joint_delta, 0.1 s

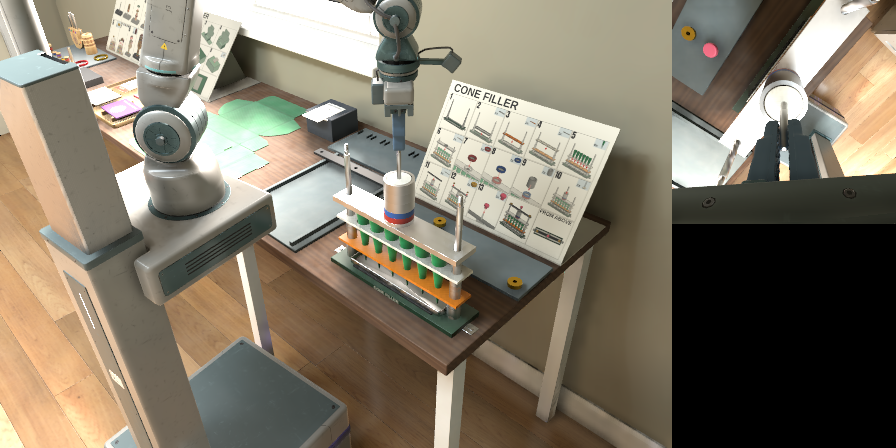R joints 53 12 -6 113 1 55 -7, 282 -358 341, 0 0 -100, -80 -60 0, 7. Torso joints 539. Base. Camera -470 -913 832, 59 57 -58, 66 -75 -7

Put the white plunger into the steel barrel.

R500520499520504460496493 B500500500
